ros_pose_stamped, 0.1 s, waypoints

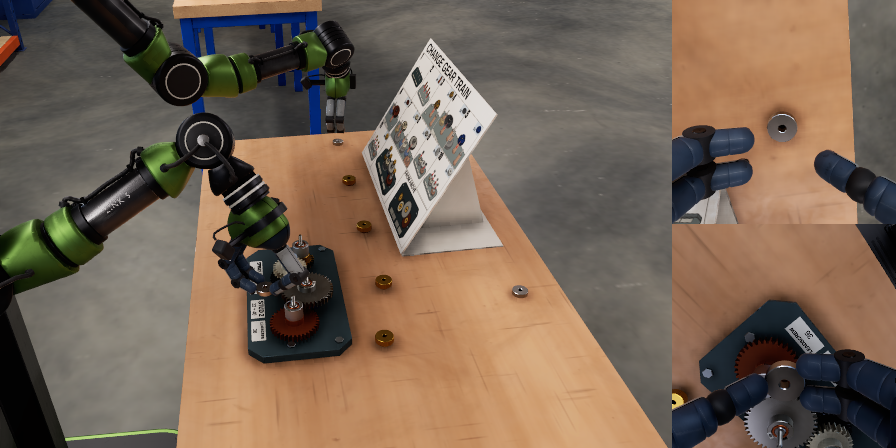R 432 -176 101, 0 -2 -100, -84 55 -1, 18, tips 0 -19 128, 12 16 130, -12 17 130. L 609 514 41, 0 0 -100, 24 97 0, 38, tips 0 28 129, 12 -27 131, -12 -27 131. Base. Camera 469 -949 698, 7 84 -53, 99 -10 -2
right_pose: {position: {x: 0.4316, y: -0.1763, z: 0.1009}, orientation: {x: 0.474, y: -0.880, z: 0.010, w: 0.003}}
right_gripper: {position: 0.0181}
right_thumb: {thumb_x: 0.0000, thumb_y: -0.0187, thumb_z: 0.1284}
right_index: {index_x: 0.0115, index_y: 0.0162, index_z: 0.1302}
right_middle: {middle_x: -0.0115, middle_y: 0.0169, middle_z: 0.1303}
left_pose: {position: {x: 0.6094, y: 0.5139, z: 0.0410}, orientation: {x: -0.119, y: -0.993, z: 0.001, w: 0.001}}
left_gripper: {position: 0.0377}
left_thumb: {thumb_x: 0.0000, thumb_y: 0.0278, thumb_z: 0.1294}
left_index: {index_x: 0.0115, index_y: -0.0268, index_z: 0.1309}
left_middle: {middle_x: -0.0115, middle_y: -0.0271, middle_z: 0.1308}
base: {forward: 0.0000, left: 0.0000, turn_left: 0.000}

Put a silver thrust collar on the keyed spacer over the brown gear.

right_pose: {position: {x: 0.4459, y: -0.1713, z: 0.1010}, orientation: {x: 0.493, y: -0.870, z: 0.009, w: 0.003}}
right_gripper: {position: 0.0032}
right_thumb: {thumb_x: 0.0000, thumb_y: -0.0163, thumb_z: 0.1276}
right_index: {index_x: 0.0115, index_y: 0.0133, index_z: 0.1285}
right_middle: {middle_x: -0.0115, middle_y: 0.0147, middle_z: 0.1296}
left_pose: {position: {x: 0.6091, y: 0.5139, z: 0.0412}, orientation: {x: -0.121, y: -0.993, z: 0.002, w: 0.000}}
left_thumb: {thumb_x: 0.0000, thumb_y: 0.0278, thumb_z: 0.1295}
left_index: {index_x: 0.0115, index_y: -0.0269, index_z: 0.1308}
left_middle: {middle_x: -0.0115, middle_y: -0.0269, middle_z: 0.1309}
base: {forward: -0.0001, left: 0.0001, turn_left: 0.001}
